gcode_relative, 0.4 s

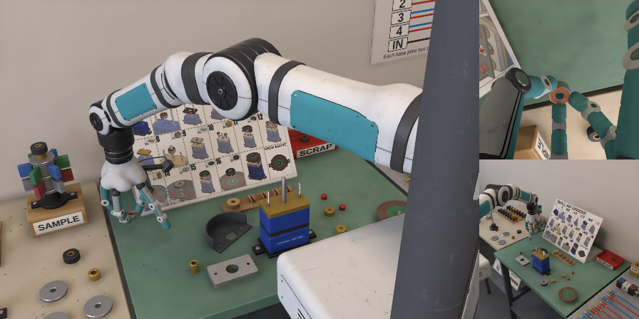R 711 327 59, 1 0 -100, -32 95 0, 21, tips 0 -17 146, 97 -31 141, 11 16 146, -11 15 146, -99 -32 140. Base. Camera -272 417 775, 80 -29 -53, -37 -93 -5

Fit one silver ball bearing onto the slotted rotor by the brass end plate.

G91 G1 X-14.6 Y-14.7 Z90.6 A0.0 B0.0 C0.0 S6.3
M100 (index) -1.1 0.4 0.7
M100 (little) 4.3 1.1 2.1
